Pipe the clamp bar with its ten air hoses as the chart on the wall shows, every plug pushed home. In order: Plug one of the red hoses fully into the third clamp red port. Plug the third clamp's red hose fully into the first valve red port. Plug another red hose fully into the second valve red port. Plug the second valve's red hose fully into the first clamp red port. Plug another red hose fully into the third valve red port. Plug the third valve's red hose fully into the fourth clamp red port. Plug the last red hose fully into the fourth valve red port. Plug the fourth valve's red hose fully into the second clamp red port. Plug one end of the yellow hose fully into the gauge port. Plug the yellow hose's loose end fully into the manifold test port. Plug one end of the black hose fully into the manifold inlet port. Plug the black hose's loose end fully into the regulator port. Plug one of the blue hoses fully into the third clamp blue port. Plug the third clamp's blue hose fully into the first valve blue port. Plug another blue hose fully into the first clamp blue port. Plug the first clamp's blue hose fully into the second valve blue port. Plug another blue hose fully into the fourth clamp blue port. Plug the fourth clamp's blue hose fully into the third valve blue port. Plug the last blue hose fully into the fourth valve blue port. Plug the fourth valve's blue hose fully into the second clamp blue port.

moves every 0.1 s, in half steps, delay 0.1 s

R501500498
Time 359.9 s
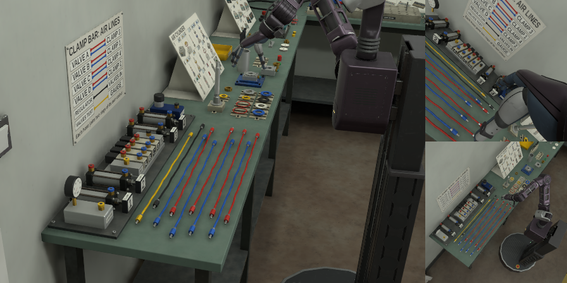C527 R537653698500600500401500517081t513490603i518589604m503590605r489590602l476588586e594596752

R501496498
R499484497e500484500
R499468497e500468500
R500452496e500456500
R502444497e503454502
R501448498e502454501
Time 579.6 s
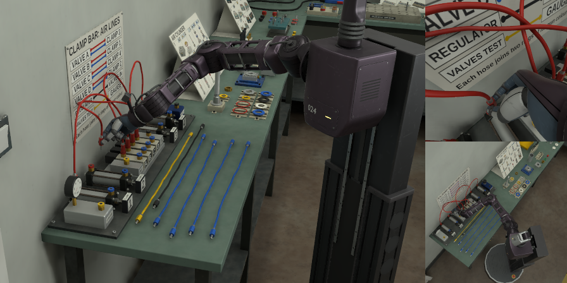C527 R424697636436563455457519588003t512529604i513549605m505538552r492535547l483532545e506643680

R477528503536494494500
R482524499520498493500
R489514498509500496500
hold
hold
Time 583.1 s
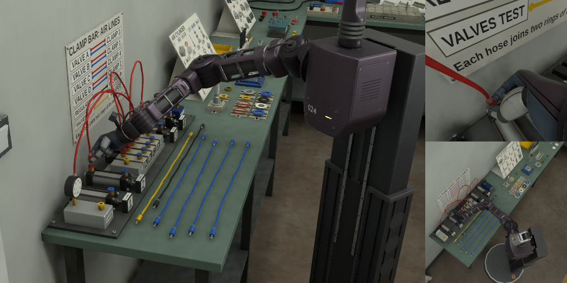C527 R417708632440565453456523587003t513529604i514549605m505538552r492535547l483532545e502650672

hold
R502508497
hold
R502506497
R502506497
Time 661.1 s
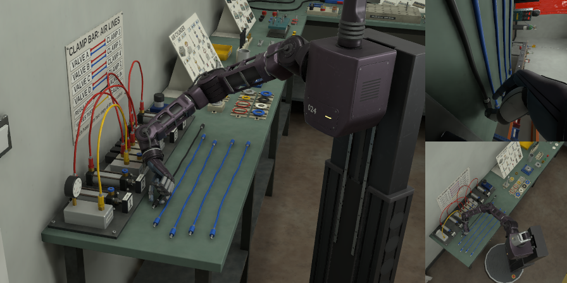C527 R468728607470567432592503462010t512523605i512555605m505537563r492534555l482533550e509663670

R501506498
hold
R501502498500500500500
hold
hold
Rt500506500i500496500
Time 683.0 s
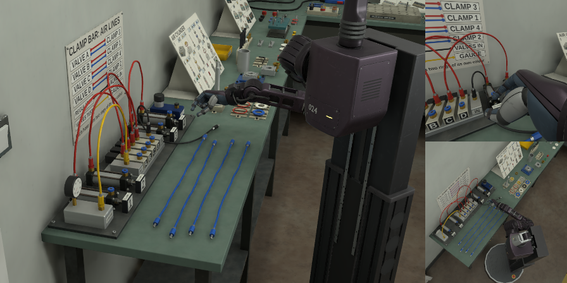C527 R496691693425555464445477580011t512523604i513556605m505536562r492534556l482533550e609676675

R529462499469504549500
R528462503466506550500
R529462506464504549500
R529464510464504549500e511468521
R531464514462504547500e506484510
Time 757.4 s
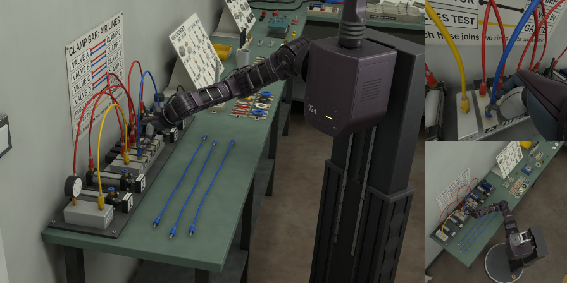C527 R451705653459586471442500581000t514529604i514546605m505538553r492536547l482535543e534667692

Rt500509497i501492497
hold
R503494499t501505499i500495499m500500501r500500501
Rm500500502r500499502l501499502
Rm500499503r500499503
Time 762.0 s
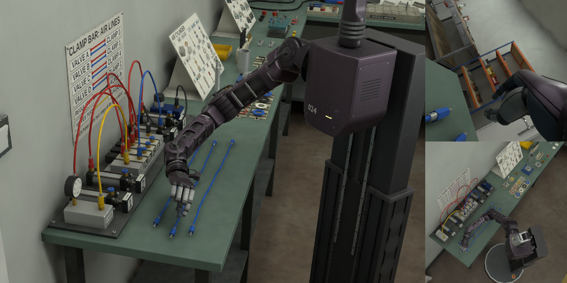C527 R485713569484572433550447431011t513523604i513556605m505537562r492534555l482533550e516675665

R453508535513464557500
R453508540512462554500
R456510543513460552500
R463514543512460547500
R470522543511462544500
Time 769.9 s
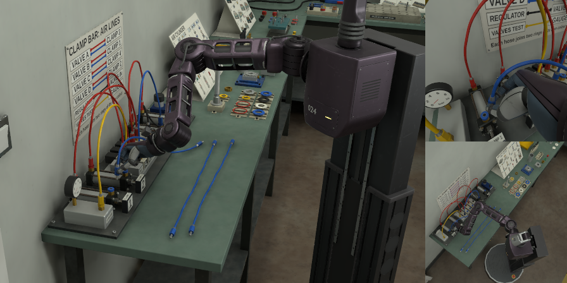C527 R440701603441571460448505585001t514531604i513551605m505537553r492533549l483532546e491633653

hold
R503498499
hold
hold
hold
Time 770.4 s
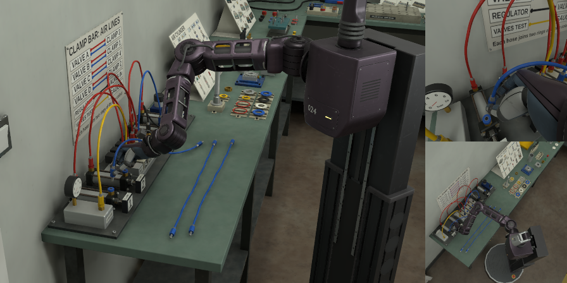C527 R439702603441570460448505585001t514531604i513551605m505537553r492533549l483532546e491633653

hold
hold
hold
hold
hold
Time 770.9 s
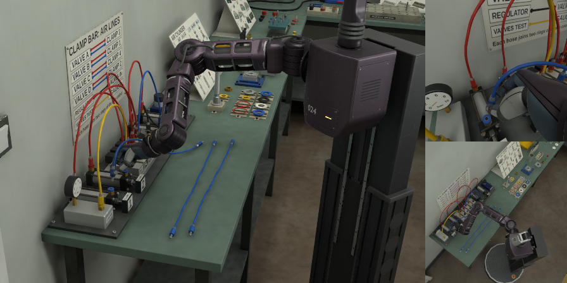C527 R439702603441570460448505585001t514531604i513551605m505537553r492533549l483532546e491633653

hold
hold
hold
hold
hold
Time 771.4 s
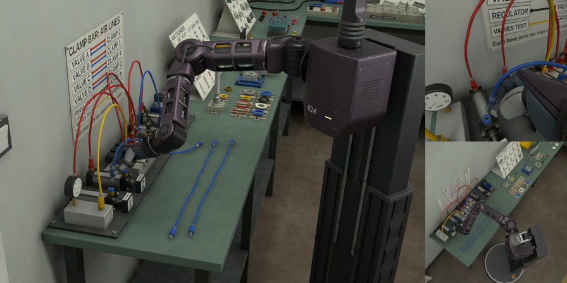C527 R439702603441570460448505585001t514531604i513551605m505537553r492533549l483532546e491633653

hold
R501502491509500496500
R496506484516500489500
R494508478521500484500
R494508478521500484500
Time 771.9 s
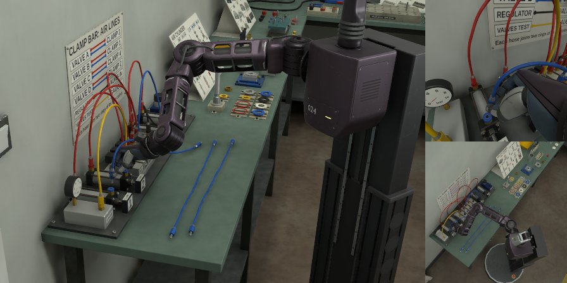C527 R438703601446577466448501586001t514531604i513551605m505537553r492533549l483532546e490633648

R496506484515500490500
R497506489509500493500
R500506496504500498500
R503508499
R504508500
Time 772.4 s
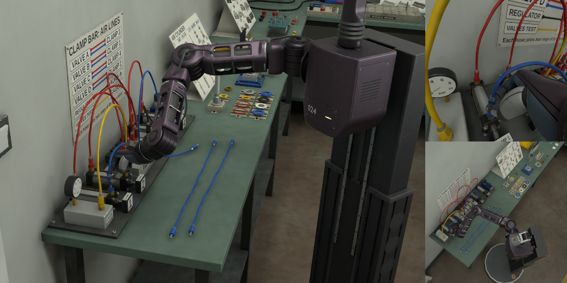C527 R437706599451582473448497585001t514531604i513551605m505537553r492533549l483532546e489634643

R504510500
R503506499
hold
hold
hold
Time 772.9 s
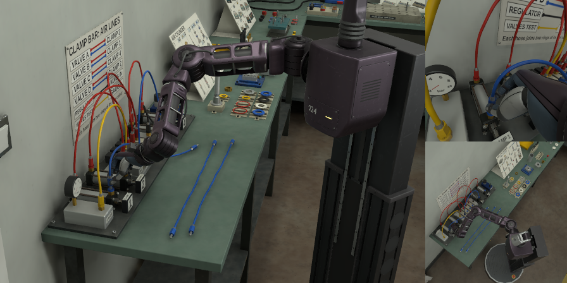C527 R437707599450582472448497585000t515531604i513551605m505537553r492533549l483532546e489635642

R503508499
R503512499
hold
hold
R501504498
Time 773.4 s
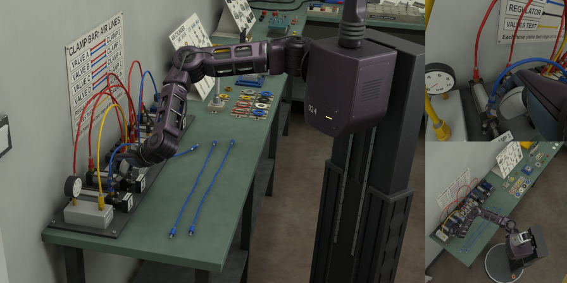C527 R437708599450582473448497585000t516531603i513551605m505537553r492533549l483532546e489635642

hold
hold
R501506498
R504508498500500500500
R504510498
R504512498
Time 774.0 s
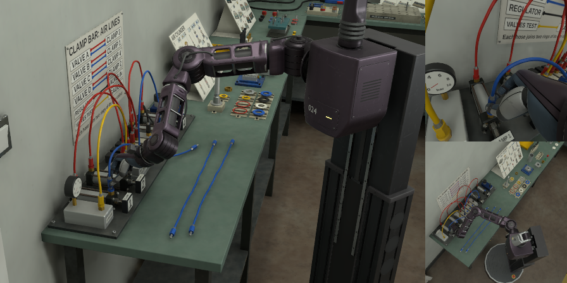C527 R437708599450582473448497586000t516531603i513551605m505537553r492533549l483532546e490636642

R501512498
hold
hold
hold
R502504497t498512495i502487495l499500500
R502500497t499504499i501495499l499500500
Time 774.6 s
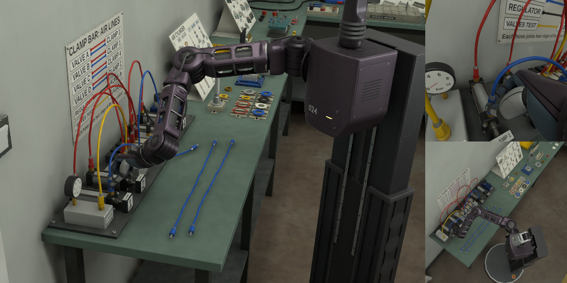C527 R437708599450582472448497586000t516531603i513551605m505537553r492533549l483532546e490636642

R501500498t500499500i500501500l501500500
R501500498t500497500i500502500l501500500
R501494498500500496500t500498500
R500488500502502492500
R497480501502502489500
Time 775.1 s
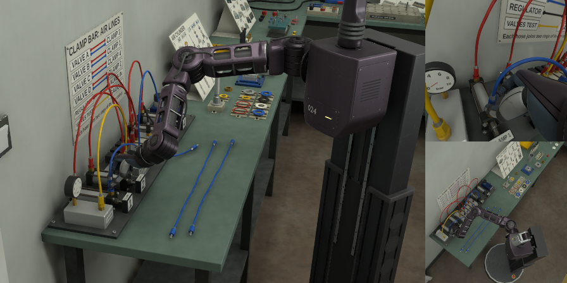C527 R437708599452583473448498585004t516529604i513554605m505537553r492533549l483532545e489635642

R496480502502502489500i500499500
R499486502502502492500
R502492501
hold
hold
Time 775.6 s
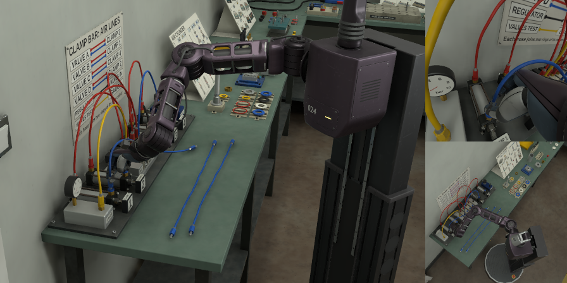C527 R437705599457587475449500586005t516528604i513553605m506537553r492533549l483532545e489633642

hold
hold
hold
hold
hold
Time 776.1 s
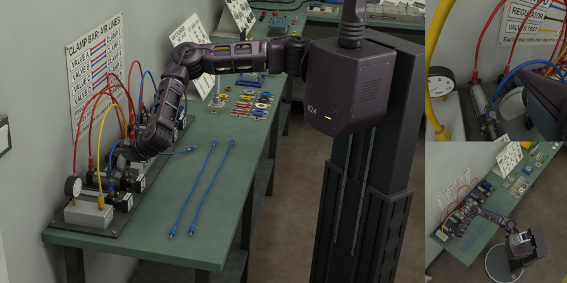C527 R437705599457587475449500586005t516528604i513553605m506537553r492533549l483532545e489632642

hold
hold
hold
hold
hold
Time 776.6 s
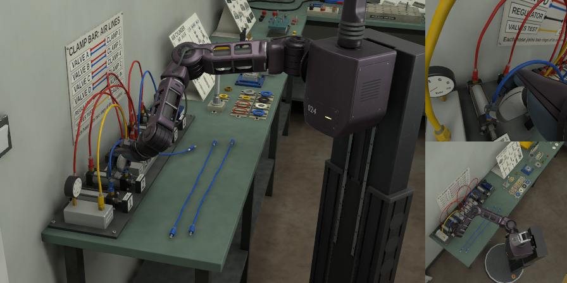C527 R437705599457587475449500586005t516528604i513553605m506537553r492533549l483532545e489633642

Rt500501499
Rt500502499
hold
hold
R503492499t496496501i500496500m500500509r499500506l499501505e499486497
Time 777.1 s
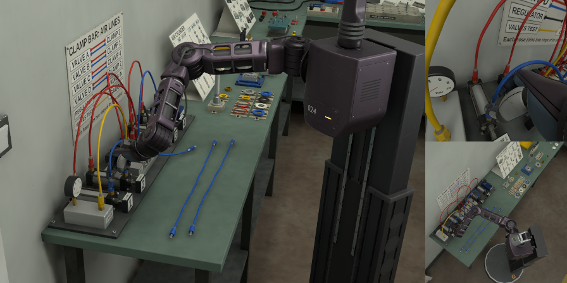C527 R437705599457587475449500586004t516528603i513553605m506537553r492533549l483532545e489633642

R503488499t496495501e499480497
R503490499i501496500l500501504e499480497
Rt499502500i500497499r500501502e499488497
Rt501517495i502485494m500500499r500501499l501500499
R503500499t500504500i500498500m500500501r500500501l501500500
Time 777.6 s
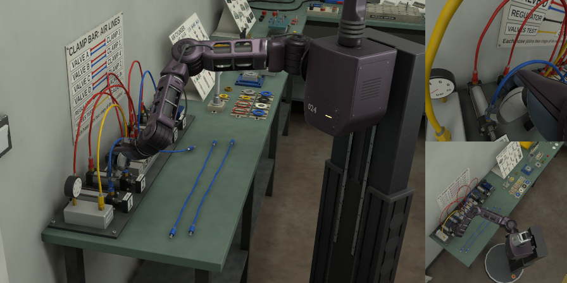C527 R437704599457587475449500586004t513526604i513548605m506537562r491534555l482533550e489629641

R503502499t500499501i500503501l501500500
R504506500t501514495i502487494m500500499r500500499l500500499
R504510500t504529486i506472484m500500497r500500497l500500498
R503512499t505536478i508466476
R503518499m500500497r500500498l501500498
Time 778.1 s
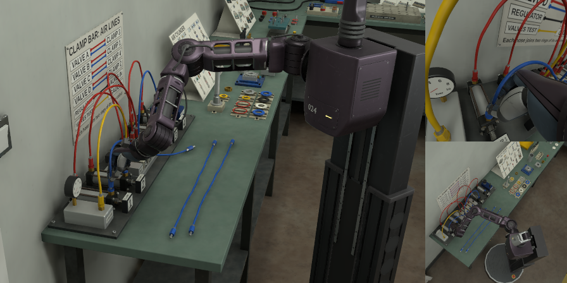C527 R437704599456586475449500586000t514531603i514545604m506537560r491534553l482533549e489630641

R503522499m500500497r500500498l501500498
R503528499t504533480r500500498
R503532499t504531481i507468478m500500497r500500498l500500498
R504538498t503530483i506469480r500500498l500500498
R504542498t502528485i505471482m500500497r500500498
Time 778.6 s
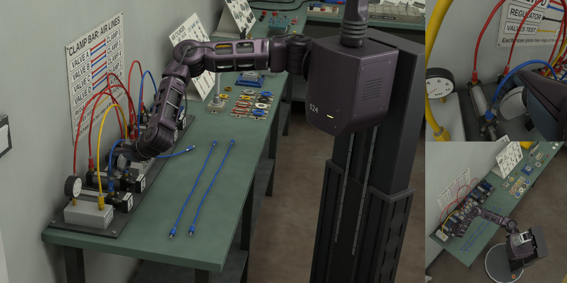C527 R437705600454585475450499586000t515532603i515545604m506537556r492533551l482533546e489631640

R504544498t502527486i505472483r500501498l500501498
Rt501526487i504473484m500500498
Rt501525487i504474485m500501498
R502542497t501525488r500501499l500501499
R502528497
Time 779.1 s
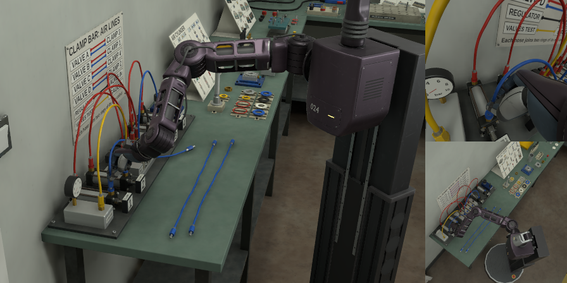C527 R437705600454585475450498587000t516532603i515545604m506537553r492534548l482534544e489631640

R502516497
R501506498
R501500498r500501499
R503498499t501523489i504475487
Rt501522490i504477488l500501500
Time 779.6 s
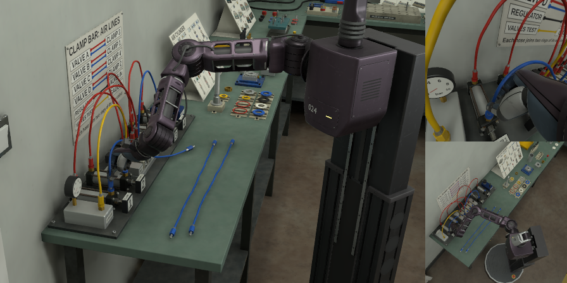C527 R437704599456586475449499586000t515532603i514545605m506538552r492535547l482535543e489630641

Rt501520491i504479489
Rt501518493i503481491
Rt501515494i503484493
Rt500514495i502485494
Rt500513496i502486495
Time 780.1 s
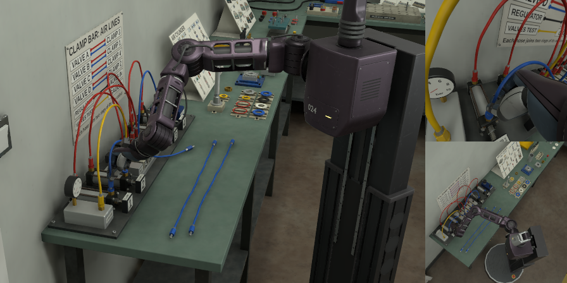C527 R437704599456586475449500586000t514531604i514546605m506538552r492536547l481535543e489630641

R503502499t500511496i501487495
Rt500509497i497491496
R503500499t502510497
R504500500
hold
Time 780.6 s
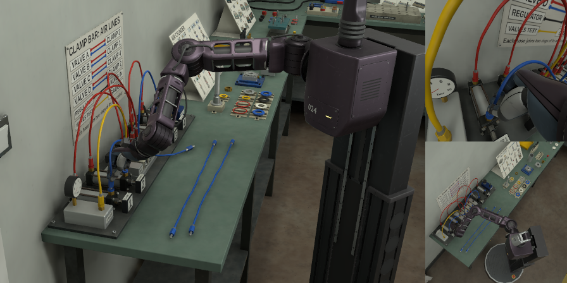C527 R437704599457586475449500586000t511531604i514545605m506538552r492536547l481535543e489630641

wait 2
Rt502505499i501495498m500500502r500499501l501499502
Rt502498500i500504500m500499504r500499503
Rt502494500i499509500m500499508r500498507l501498506
Rt501493500i498509500m500499505
Rt500493501i498508500
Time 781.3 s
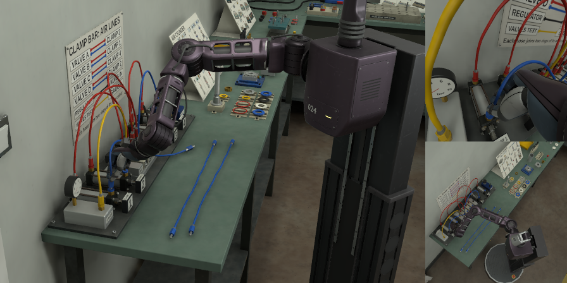C527 R437704599457587475449500586003t513528604i514550605m506537558r492534552l482534547e489630641

Rt500497501i499503500m500500502r500500502
Rr500500502l500500501
Rt500501500i500499500
Rm499500502
hold
R502500501
R502502501
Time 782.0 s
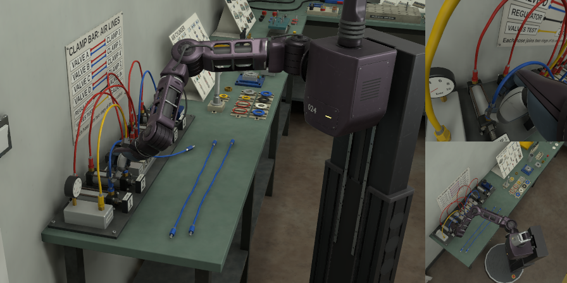C527 R437704599457587475449500586009t513524605i513555605m505536562r492534556l482533550e489630641

R503504499
hold
hold
hold
hold
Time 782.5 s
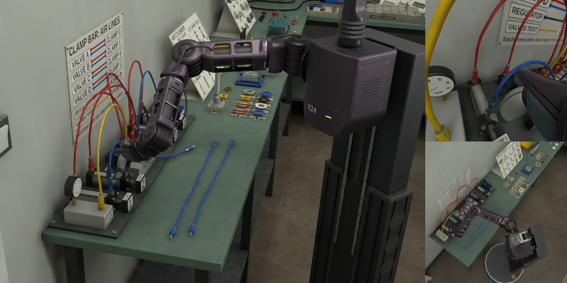C527 R437705599457587475449500586009t513524605i513555605m505536562r492534556l482533550e489630641

hold
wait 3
R502492501t500505500i500495500
R502488501
Rt500505500i501495500
Rt500504499i500496499
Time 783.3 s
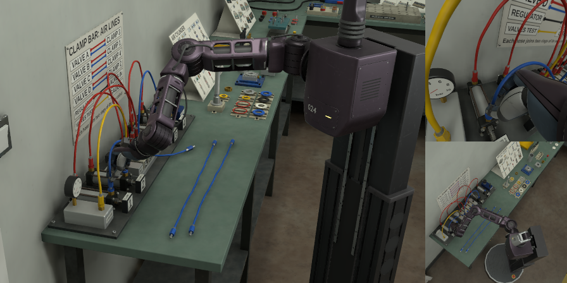C527 R437704599457587475449500586003t513528605i513550605m505536562r492534556l482533550e489629641

Rt502517494i503484494m500500498r500500498l500500499
Rt503528486i505474486m500500497l500500498
R503502499t503528486i505474486r500500497
R503506499m500500497l501500498
R503510499t503526487i504476487r500500498l501500498
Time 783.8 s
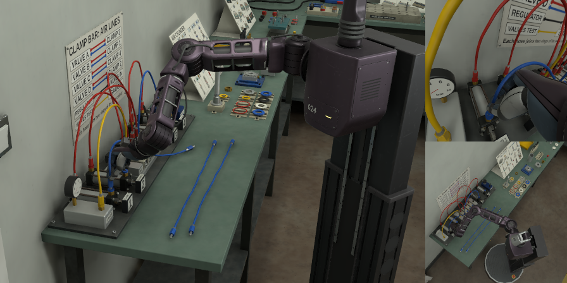C527 R437704599456586475449500586000t513532604i514547604m505537559r492534553l482533548e489630641

R503516499t503527486i505474485m500500497r500500498
R502520501r500500498l500500498
R502526501t502525488i504476487m501500497r500500498l500500498
R502530501t502524488r500500498
R502534501t502523489i504477488m500500498r500500498l500500498
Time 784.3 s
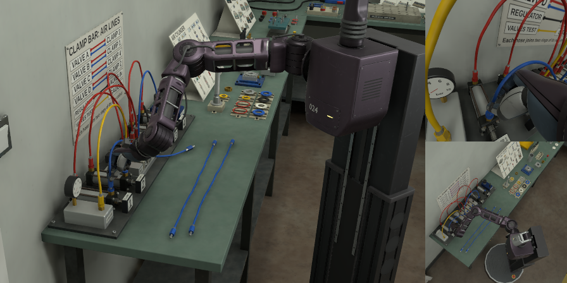C527 R437705599455586474450499586000t515532604i514547604m506537555r492533550l482533545e489631641

R502538501m500500498
R503542499m500501498r499501499l500501499
R503542499
hold
Rt498525488i504477488r500501499l500501499
